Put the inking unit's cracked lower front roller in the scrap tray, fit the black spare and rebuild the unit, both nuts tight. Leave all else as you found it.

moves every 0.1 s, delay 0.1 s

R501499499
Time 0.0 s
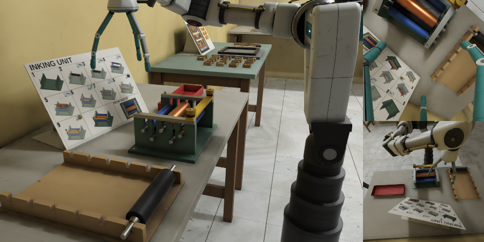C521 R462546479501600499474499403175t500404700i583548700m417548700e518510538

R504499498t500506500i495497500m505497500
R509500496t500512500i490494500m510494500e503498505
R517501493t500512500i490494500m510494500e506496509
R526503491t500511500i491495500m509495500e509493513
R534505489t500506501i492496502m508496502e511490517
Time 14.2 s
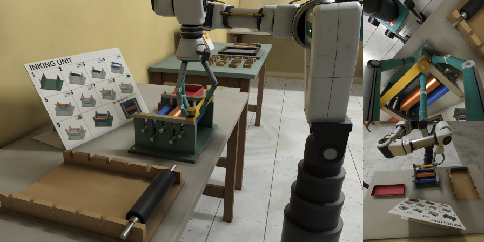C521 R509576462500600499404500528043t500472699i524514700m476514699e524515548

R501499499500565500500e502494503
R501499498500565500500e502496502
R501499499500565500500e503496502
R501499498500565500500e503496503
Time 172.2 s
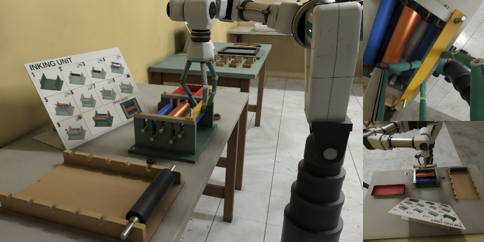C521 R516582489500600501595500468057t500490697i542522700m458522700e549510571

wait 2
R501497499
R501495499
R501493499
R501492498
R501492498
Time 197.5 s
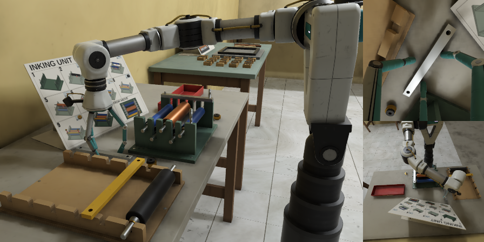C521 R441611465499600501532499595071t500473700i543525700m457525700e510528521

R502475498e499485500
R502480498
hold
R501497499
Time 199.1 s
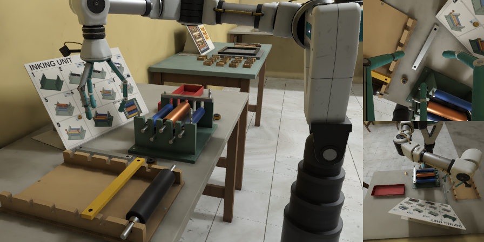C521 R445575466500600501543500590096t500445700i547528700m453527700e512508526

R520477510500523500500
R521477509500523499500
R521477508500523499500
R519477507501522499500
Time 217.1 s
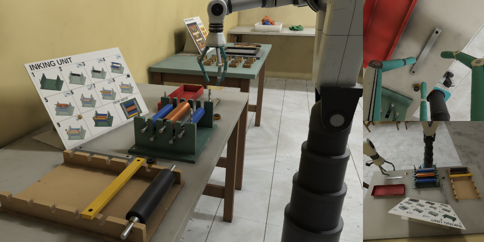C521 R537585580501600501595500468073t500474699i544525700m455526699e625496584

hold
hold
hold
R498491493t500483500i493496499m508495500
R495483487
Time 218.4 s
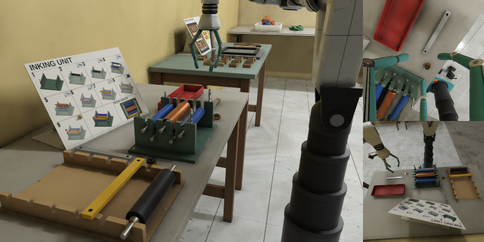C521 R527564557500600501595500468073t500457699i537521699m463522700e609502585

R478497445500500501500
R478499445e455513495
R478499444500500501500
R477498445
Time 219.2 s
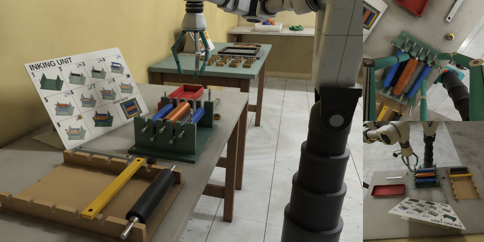C521 R510563518498600501595502467073t500457699i537521699m463522700e570511577

R480509447501500501500e456500478
R483519451500500501500
R487532459
R492540469
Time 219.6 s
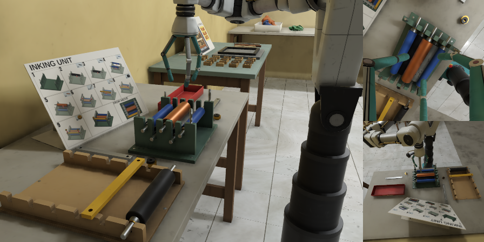C521 R502568500498600502595503467073t500457699i537521699m463522700e554514568

R496541481
R499537491
R500527497
R501517500
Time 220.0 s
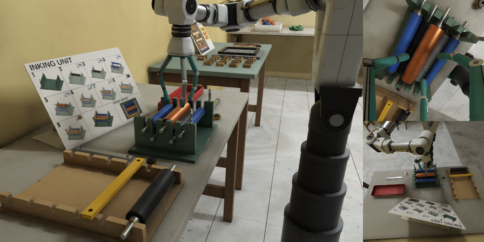C521 R500582494498600502595503467073t500457699i537521699m463522700e553520565

R501508500
hold
hold
hold
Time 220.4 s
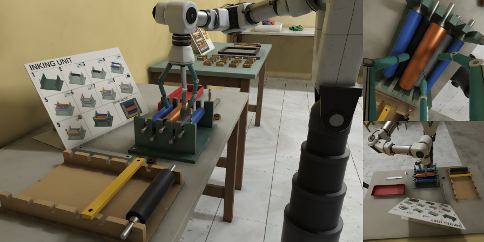C521 R500586494497600501594503467073t500457699i537521699m463522700e553521565

R501502498
R502506498
R502508498
R502507498
R501506499
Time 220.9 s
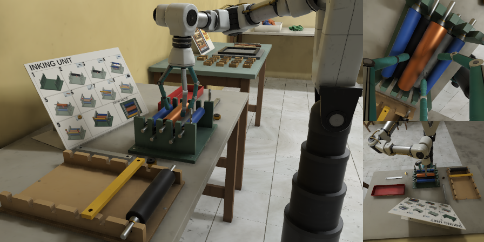C521 R501588494497600501595503467073t500457699i537521699m463522700e554523565

R501506499
R501505499
R501504498
R501502498
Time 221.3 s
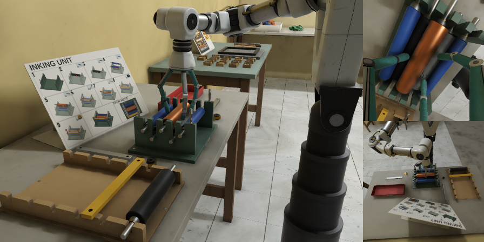C521 R501590494497600501594503467073t500457699i537521699m463522700e554524565

R501501498
hold
hold
hold
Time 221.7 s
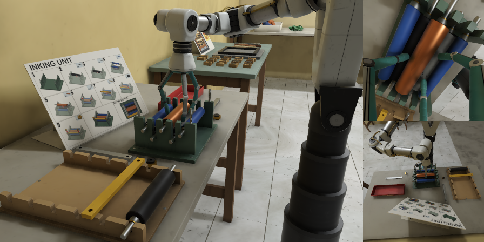C521 R501591494497600501594503467073t500457699i537521699m463522700e554524565

Rt500517500i484491500m516491500
hold
Rt500517500
Rt500520498i494497500m505496499
Ri493494500m506494499
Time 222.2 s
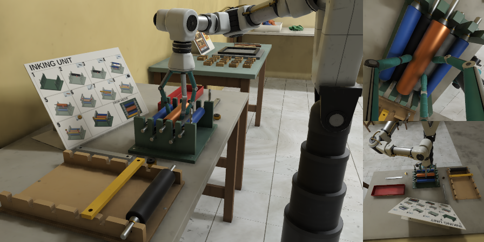C521 R500591494497600502594503467048t500464701i523515700m477515700e554524565

Ri492492499m508491498
Ri491488498m510488498
Rt500519497i491486496m511486497
Ri491485495m510484496
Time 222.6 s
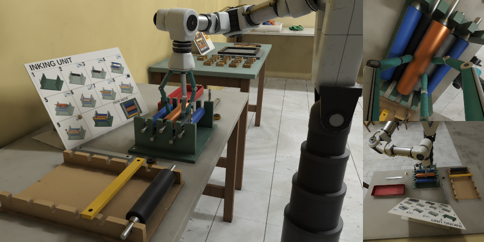C521 R500591494497600502594504467045t500464702i521514701m479514700e554524565

Ri492484494m509483495
hold
hold
hold
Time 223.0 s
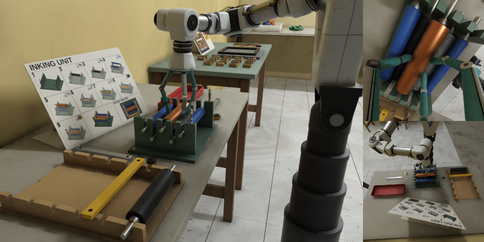C521 R501591494497600501594503467043t500462702i519512699m480512700e554524565

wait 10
R501499499
R501498499
R501496500
R501495500
R501493499
R501492499
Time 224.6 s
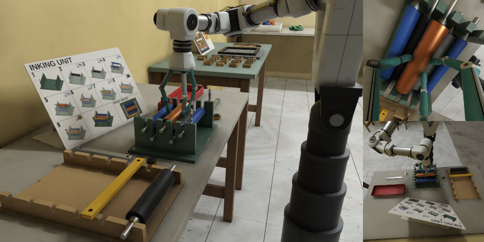C521 R501590494498600501595503467040t500463702i518511698m482511699e554523565

R500492498
hold
hold
Ri512515506m484513505
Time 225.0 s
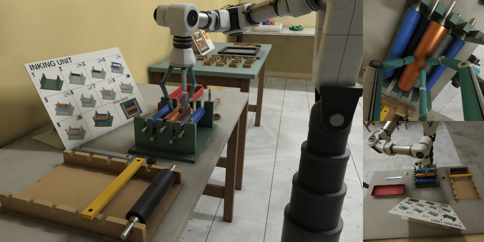C521 R501587494497600502594503467024t500472701i513502695m487505697e554522565

Ri515523505m479518505
Rt500507499i513513504m486513504
R504503498t500499501i495493497m507495498
Rt500495501i487482495m517485495
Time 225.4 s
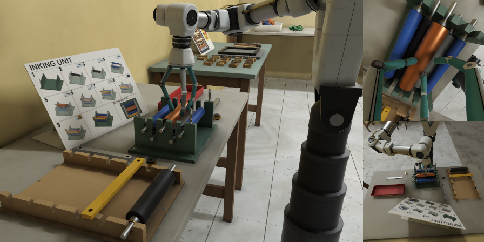C521 R500587494496600502594504467049t500476700i527520700m471520701e554522565

Rt500495501i489486496m513488496
Rt500497500i496494498m505495498
Rt500498500i501499500m499500500
Rt500496499i506503500m494504500
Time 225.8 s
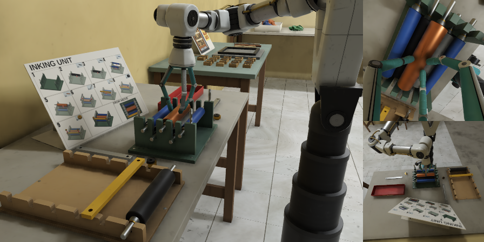C521 R501587494497600502594504467029t500469701i515504696m485506697e554522565

Rt500492499i515511503m487509502
Rt500487498i521516503m482512502
Rt500489499i516513503m485510502
Rt500497499i508506501
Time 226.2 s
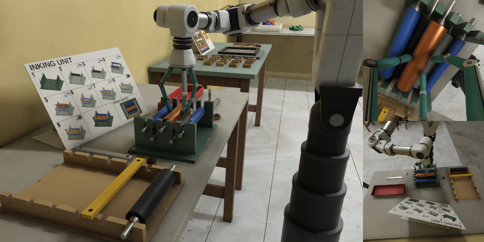C521 R501588494497600502594503467063t500457699i532517699m470516699e554523565

Rt500502500m496503500
Rt500503500i500501500
hold
hold
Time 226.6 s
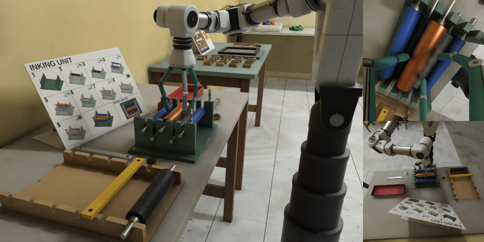C521 R501588494497600501594503467071t500458699i536521699m464521699e554523565

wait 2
R499501499
R498502500
R499504500
R500505500
R501506500
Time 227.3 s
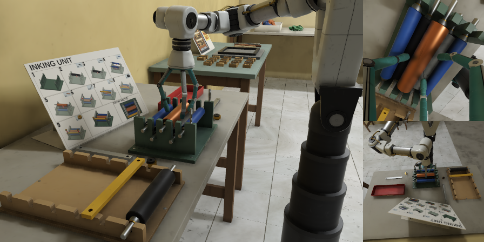C521 R500590494497600501595503467071t500458699i536521699m464521699e554523565

R501505500
R501504500
R501503500
R501502499
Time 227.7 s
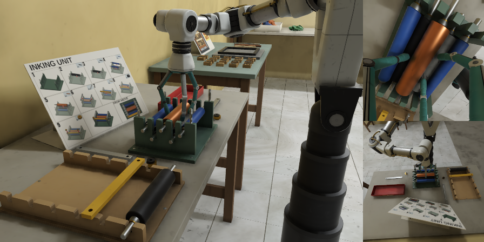C521 R501592494497600501595503467071t500458699i536521699m464521699e555524565

hold
R500500498
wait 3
R501500499
R502501498
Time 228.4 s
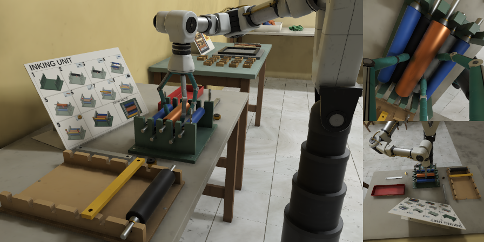C521 R500592494497600501594503467071t500458699i536521699m464521699e555524565

hold
hold
hold
Rt500510500i491495500m510495500
hold
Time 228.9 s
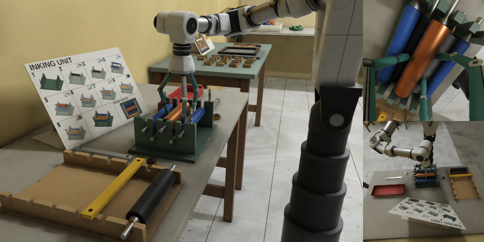C521 R501593494497600501594503467067t500460699i535520699m465520699e555524565

Rt500509500i491495500m509495500
Rt500510500i495497500m504497500
Rt500510500i496497500m504496500
Ri495496500m505495500
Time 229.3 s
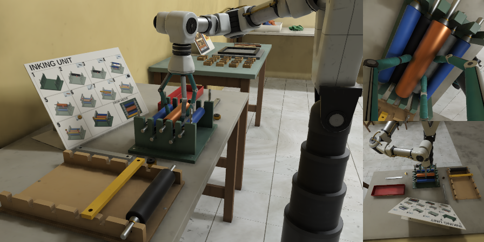C521 R500593494497600502594503467053t500463701i526516700m473516700e555524565

Ri494494500m506493499
Ri494493500m507492499
Ri495492499m507491498
Ri496492498m506491497
hold
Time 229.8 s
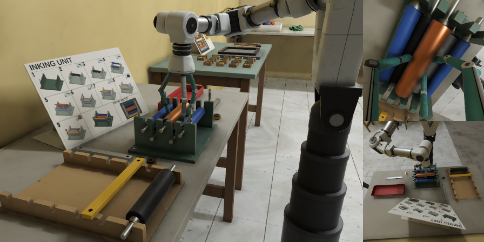C521 R501593494497600501594503467049t500462701i524514700m476514700e555524565

hold
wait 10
R501498499
R501496499
R500494499
